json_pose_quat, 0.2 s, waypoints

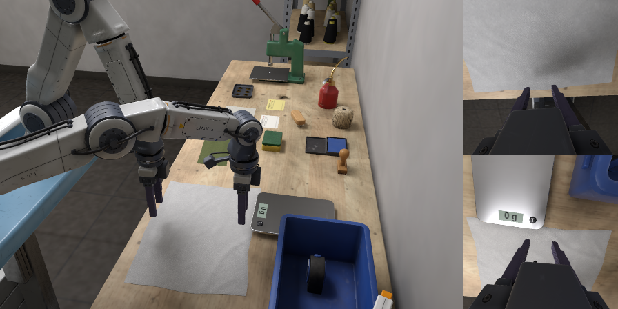R 782 159 972, 1 0 -100, 5 -100 0, 46. L 554 145 971, 0 0 -100, 5 -100 0, 45. Camera 903 -640 1651, -16 83 -53, 98 19 0
{"right": {"position": [0.782, 0.159, 0.972], "rotation": [0.001, 1.000, 0.025, 0.003], "gripper": 0.046}, "left": {"position": [0.554, 0.145, 0.971], "rotation": [0.001, -1.000, -0.027, 0.000], "gripper": 0.045}}

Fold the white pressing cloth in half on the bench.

{"right": {"position": [0.782, 0.158, 0.940], "rotation": [0.001, 1.000, 0.029, 0.002]}, "left": {"position": [0.555, 0.146, 0.940], "rotation": [0.001, -1.000, -0.029, 0.000]}}
